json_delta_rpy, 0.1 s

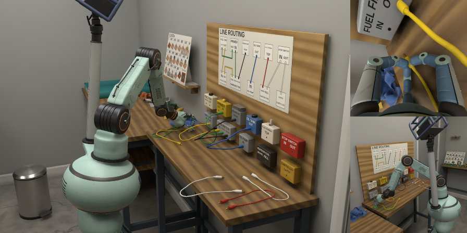R 509 384 13, 80 11 -59, -59 -8 -81, 7, tips 0 -9 129, 13 4 132, -12 3 132. Base. Camera -288 -1510 714, 33 90 -29, 94 -35 -2

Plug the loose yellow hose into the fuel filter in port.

{"arm": {"position": {"x": 0.0, "y": 0.1, "z": 3.8}, "rotation": {"roll": -0.1, "pitch": 0.2, "yaw": 0.0}, "grip": 0.00, "middle": {"middle_x": 0.0, "middle_y": 1.0, "middle_z": 0.0}}}
